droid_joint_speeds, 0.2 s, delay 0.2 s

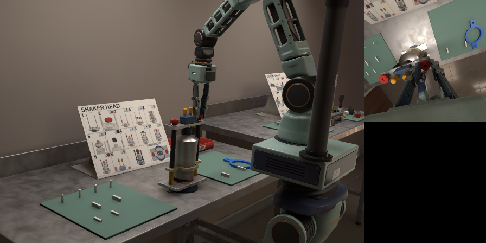R joints -2 22 -16 108 8 51 -12, 478 -86 281, 1 0 -100, -10 -100 0, 30. Torso joints 443. Base. Camera -506 1277 619, 60 -77 -22, -78 -63 7

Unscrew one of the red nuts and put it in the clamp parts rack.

[0.30, -0.01, 0.35, -0.02, -0.16, 0.01, -2.12, 0.85, 0.000, 0.000, 0.000, 0.00]
